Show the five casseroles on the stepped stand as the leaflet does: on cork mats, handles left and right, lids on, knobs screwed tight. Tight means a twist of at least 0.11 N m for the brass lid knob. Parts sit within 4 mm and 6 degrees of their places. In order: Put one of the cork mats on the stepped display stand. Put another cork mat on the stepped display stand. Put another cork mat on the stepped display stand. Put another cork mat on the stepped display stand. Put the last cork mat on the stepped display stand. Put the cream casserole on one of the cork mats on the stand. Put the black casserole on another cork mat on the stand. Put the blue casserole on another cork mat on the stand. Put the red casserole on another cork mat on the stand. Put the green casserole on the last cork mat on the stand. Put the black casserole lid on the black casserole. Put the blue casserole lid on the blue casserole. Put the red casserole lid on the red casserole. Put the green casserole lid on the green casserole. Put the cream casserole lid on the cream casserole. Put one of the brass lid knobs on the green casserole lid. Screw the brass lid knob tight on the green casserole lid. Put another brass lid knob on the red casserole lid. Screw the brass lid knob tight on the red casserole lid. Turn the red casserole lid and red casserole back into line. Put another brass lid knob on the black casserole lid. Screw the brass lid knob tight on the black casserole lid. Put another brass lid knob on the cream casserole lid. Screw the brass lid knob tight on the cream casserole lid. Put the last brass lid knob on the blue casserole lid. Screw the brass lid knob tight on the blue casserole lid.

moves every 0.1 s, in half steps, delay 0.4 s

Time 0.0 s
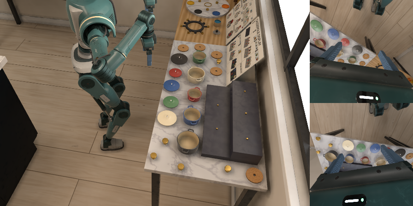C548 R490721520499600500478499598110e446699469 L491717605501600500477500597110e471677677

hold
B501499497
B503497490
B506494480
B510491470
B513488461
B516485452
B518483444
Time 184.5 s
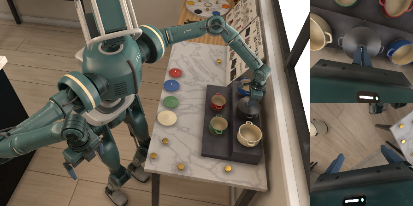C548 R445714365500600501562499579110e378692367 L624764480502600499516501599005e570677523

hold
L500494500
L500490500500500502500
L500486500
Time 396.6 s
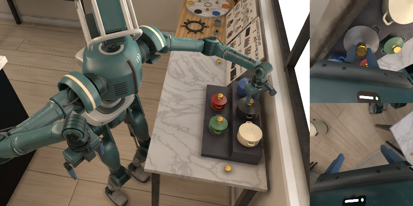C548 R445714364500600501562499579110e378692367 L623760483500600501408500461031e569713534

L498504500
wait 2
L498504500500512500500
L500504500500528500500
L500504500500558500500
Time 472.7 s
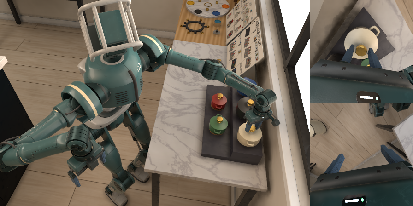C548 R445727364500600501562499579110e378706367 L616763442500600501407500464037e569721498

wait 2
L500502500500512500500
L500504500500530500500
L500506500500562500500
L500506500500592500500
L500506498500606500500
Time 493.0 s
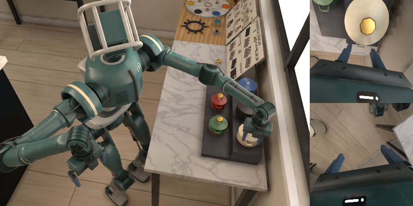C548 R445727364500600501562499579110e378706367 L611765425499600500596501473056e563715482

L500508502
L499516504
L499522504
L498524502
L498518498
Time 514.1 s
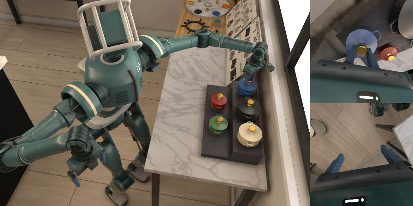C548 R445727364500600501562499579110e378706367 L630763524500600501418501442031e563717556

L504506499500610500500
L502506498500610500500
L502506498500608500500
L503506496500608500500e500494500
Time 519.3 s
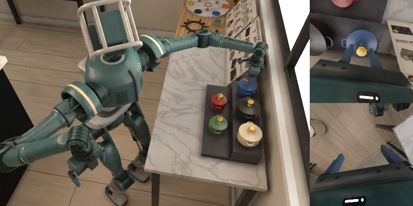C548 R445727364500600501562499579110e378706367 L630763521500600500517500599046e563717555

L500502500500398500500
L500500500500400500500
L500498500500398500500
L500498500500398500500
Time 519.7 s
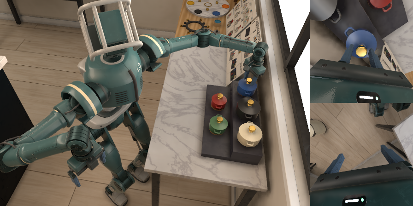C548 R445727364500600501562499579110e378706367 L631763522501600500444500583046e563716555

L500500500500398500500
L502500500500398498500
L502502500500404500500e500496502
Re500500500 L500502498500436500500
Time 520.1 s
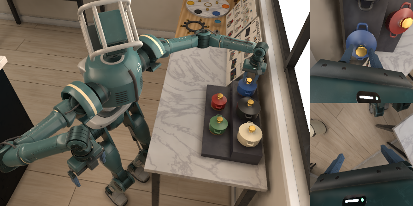C548 R445727364500600501562499579110e378706367 L631763523500600501402500519046e563717555

L500498500500468500500
L500500500500488500500
L500502502500496500500
L500500500
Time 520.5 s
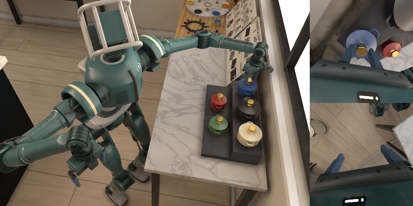C548 R445727364500600501562500579110e378707366 L631763523500600501415500447046e563717555

hold
hold
hold
L500500500500500500460
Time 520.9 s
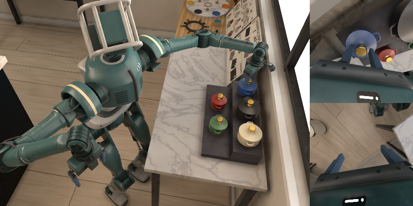C548 R445727364500600501562499579110e378706367 L630763523500600501424500435046e563717555

L500500500500500500460
L500500500500500500460
L500500500500500500464
hold
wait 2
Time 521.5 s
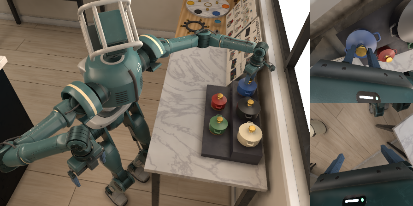C548 R445727364500600501562499579110e378706367 L630763523500600501424500435032e563717555

hold
L500504500500512500500
L500506500500528500500
L500506500500560500500
L500506500500592500500
L500506500500606500500
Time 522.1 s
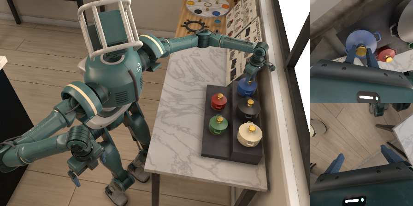C548 R445727364500600501562499579110e378706367 L630763523500600501424500436031e563717555

L500506500500610500500
L502508500500610500500
L502508500500610500500
L502508500500610500500
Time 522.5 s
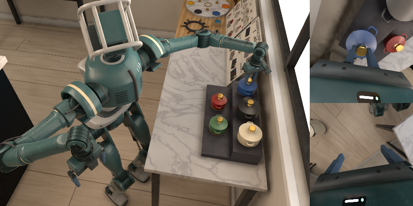C548 R445727364500600501562499579110e378706367 L631763523500600501402500482031e563717555

L500506500500610500500
L500508500500610500500
L500508500500610500500
L500508498500610500500e500494502
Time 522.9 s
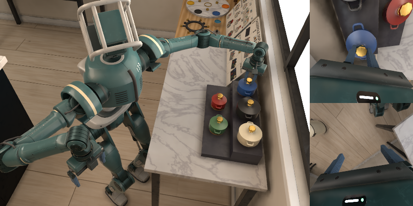C548 R445727364500600501562499579110e378706367 L631763522501600500420500560031e563717555

L500508498500610500500
L500508498500610500500
L500508498500610502500
L500508498500610502500
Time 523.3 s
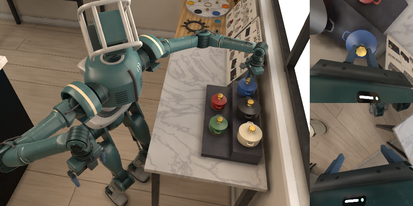C548 R445727364500600501562499579110e378706367 L630763522501600500489500599031e563717555

L500506498500608500500
L500506498500610500500
L500506498500612502500
L500506498500610500500e499494504
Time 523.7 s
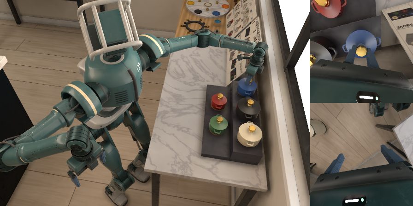C548 R445727364500600501562499579110e378705367 L630763522500600500565500576031e563716555

Re502506498 L500506500500610500500
L500506500500610502500
L498506500500610500500
L498506498500610500500
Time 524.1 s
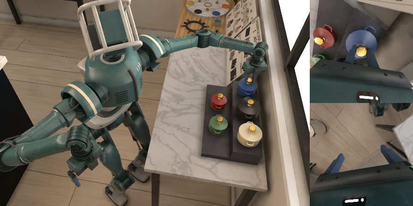C548 R445727364500600501562499579110e378705367 L629763522500600500600500504031e563717555

L498506498500610500500
L498506500500608500500
L498506500500602500500
L500506500502570502500
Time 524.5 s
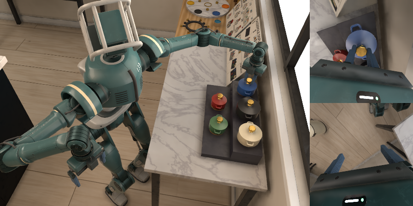C548 R445727364500600501562499579110e378706367 L629763523500600500571500430031e563715556

L500506500500536500500
L500506500500516500500
hold
hold
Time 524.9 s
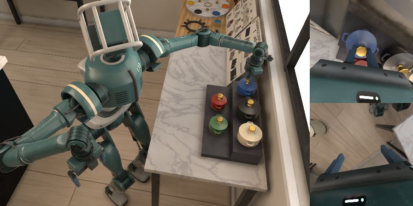C548 R445727364500600501562499579110e378706367 L630763523500600500504500400031e563716556

L500504500500500500515
L500500500
L500500500500496500500
L500498500500486500500
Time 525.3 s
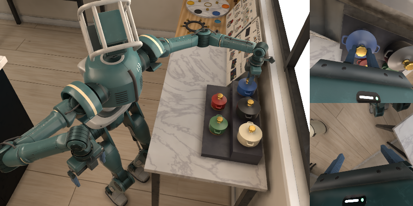C548 R445727364500600501562499579110e378706367 L630763523500600500493500400031e563716556

L500500502500452500500
L500500502500418500500
L500500502500402500500
L500500500500398500500e502496500
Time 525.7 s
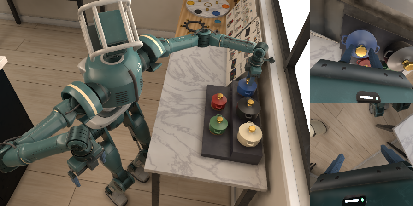C548 R445727364500600501562499579110e378706367 L630763523499600500495500400046e563716556

L500500500500398500500e500494502
Re500500500 L500500500500398500500
L500500500500398500500
L500500500500398500500
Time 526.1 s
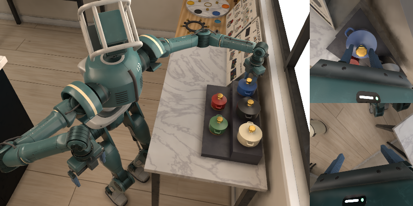C548 R445727364500600501562499579110e378706367 L629763523499600500553500415046e563716556

L500502500500400500500
L500500500500398500500
L498500500500400500500
L498500498500400500500
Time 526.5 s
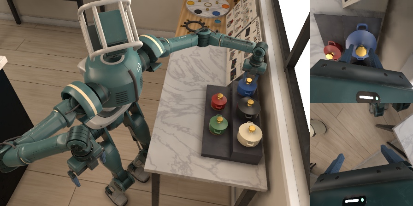C548 R445727364500600501562499579110e378706367 L629763522500600499597500477046e563715556

L500500498500398500500
L502500498500398500500
L502500500500398500500
L500500500500398500500e500496500
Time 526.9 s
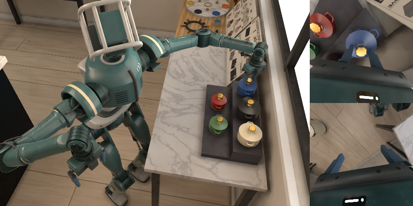C548 R445727364500600501562499579110e378706367 L629763522500600499586500551046e563716556

L500500500498400500500e500496502
L500500500498398500500e500498502
L500500502500398500500
L500500500500398500500
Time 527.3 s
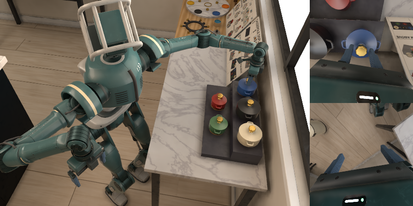C548 R445727364500600501562499579110e378706367 L630763521501600500526500597046e563717555

L500500500500400500500
L500500500500398500500
L500500500500398500500
L500500500500398500500
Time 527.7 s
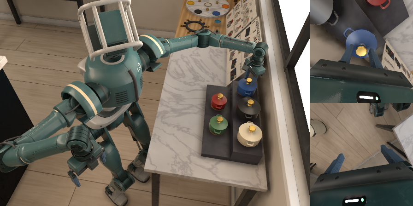C548 R445727364500600501562499579110e378706367 L631763522501600500451500587046e563717556

L500500500500398500500e500496502
Re500502500 L500500500500398500500
L500500500500398500500
L500500500500404500500
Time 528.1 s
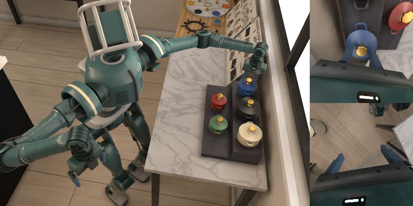C548 R445727364500600501562499579110e378706367 L631763523501600501404500529046e563718555

L500502500500434500500
L500500500500466500500
L500500500500488500500
hold
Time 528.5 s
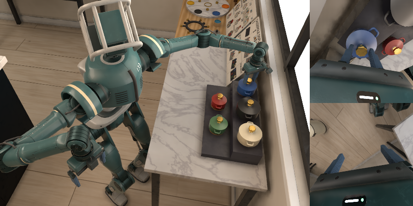C548 R445727364500600501562499579110e378706367 L631763523500600501411500455046e563717555

L500502500500500500500
hold
hold
hold
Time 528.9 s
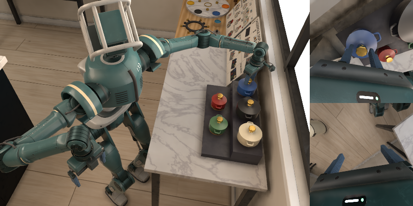C548 R445727364500600501562499579110e378706367 L630763523500600501424500435046e563717555

L500500500500500500460
L500500500500500500460
L500500500500500500460
L500500500500500500466
hold
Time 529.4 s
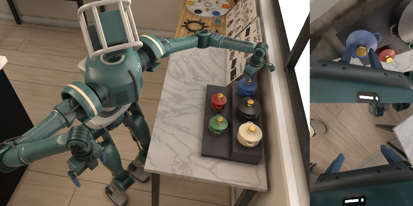C548 R445727364500600501562499579110e378706367 L630763523500600501424500435046e563717555

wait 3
L500502500500512500500
L500504500500528500500
L500504500500560500500
L500506500500592500500
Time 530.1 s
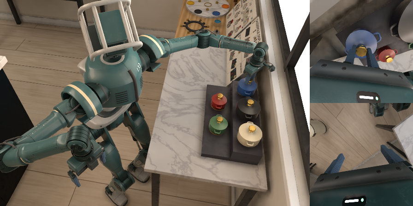C548 R445727364500600501562499579110e378706367 L630763523500600501424500435031e563717555

L500506500500606500500
L500506500500610500500
L502506500500610500500
L502506500500610500500
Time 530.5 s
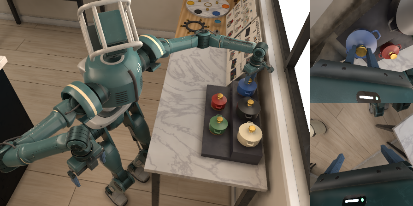C548 R445727364500600501562499579110e378706367 L631764523500600501411501454031e563717555

L502506500500610500500
L502506500500610500500e500494502
L502506500500610500500e500492502
L502504500500608500500
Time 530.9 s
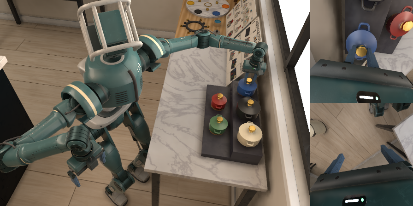C548 R445727364500600501562499579110e378706367 L631764523501600500406501533031e563718555

L500504500500610500500
L500504498500610500500
L500504498500610500500
L500504500500610500500
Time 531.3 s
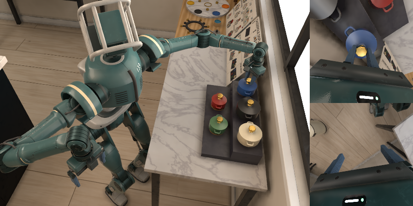C548 R445727364500600501562499579110e378706367 L631764522501600500459501591031e563717555

L500504500500610500500
L500504500500608500500
L500504500500610500500e500494502
L500504500500610500500e500492502
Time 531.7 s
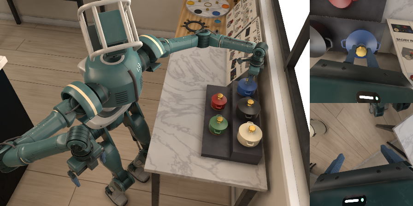C548 R445727364500600501562499579110e378706367 L630764521500600499539500592031e563717555

L500504500500610500500
L500504500500608500500
L500504500500608500500
L500504500500610500500
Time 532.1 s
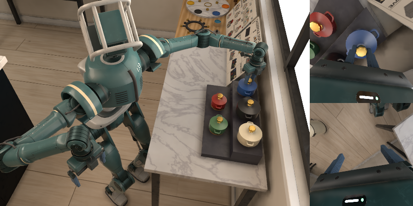C548 R445727364500600501562499579110e378706367 L629764522500600499594500534031e563716556

L500504500500608500500
L500504500500608500500
L500502500500608500500
L500502500500604500500e500494502
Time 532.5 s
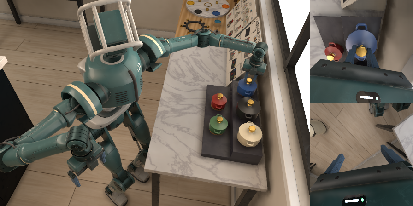C548 R445727364500600501562499579110e378706367 L629764522499600499589500454031e563716556

L500502500500570500500e499492504
Re500500500 L500502500500534500500
L500504500500514500500
hold
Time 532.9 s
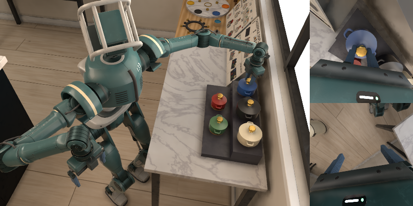C548 R445727364500600501562499579110e378706367 L629764523499600500528500404031e563716555

hold
hold
L500500500500500500515
L500498500
